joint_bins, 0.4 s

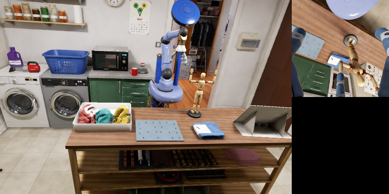R joints -11 -28 2 103 1 104 -73, 236 45 472, 0 1 -100, 8 100 1, 137, tips 0 -76 146, 66 38 147, -66 38 147. Torso joints 593. Base. Camera 1718 -512 860, -88 17 -44, 15 99 7

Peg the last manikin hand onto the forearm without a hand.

120 110 121 141 124 132 107 255 128 128 128 128 128 128 128 128 128 128 128 128 128
